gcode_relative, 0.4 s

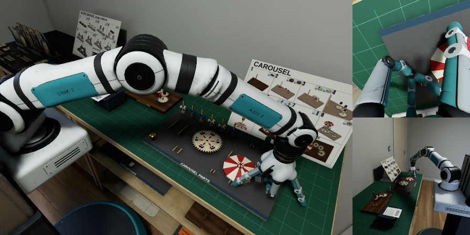R 457 -588 33, 0 0 -100, 95 32 0, 10, tips 0 -13 132, 103 -34 137, 9 11 131, -7 11 132, -102 -33 139. Base. Camera -31 -570 644, 61 45 -65, 60 -80 1

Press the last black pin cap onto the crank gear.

G91 G1 X0.0 Y0.4 Z2.0 A0.0 B0.0 C0.0 S0.0
M100 (index) -7.3 2.1 4.2
